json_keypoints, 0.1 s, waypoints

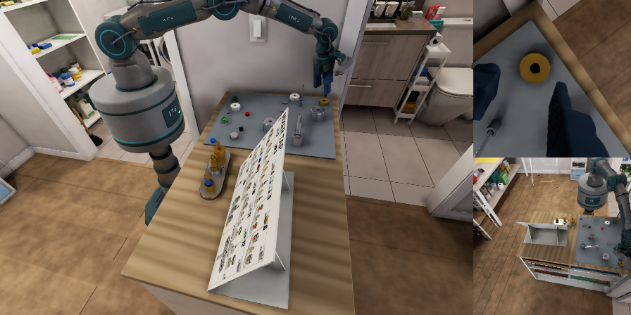R 814 218 96, 21 8 -97, 59 -80 7, 54. Base. Camera 694 -761 615, -23 68 -70, 97 24 -8
{"arm": {"points": [788.9, 209.2, 212.6, 792.3, 247.8, 93.3, 835.8, 188.7, 98.1]}, "base": [0.0, 0.0, 0.000]}

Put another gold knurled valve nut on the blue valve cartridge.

{"arm": {"points": [794.1, 215.6, 194.3, 798.2, 254.6, 75.0, 841.7, 195.4, 79.9]}, "base": [0.4, 0.7, 0.000]}
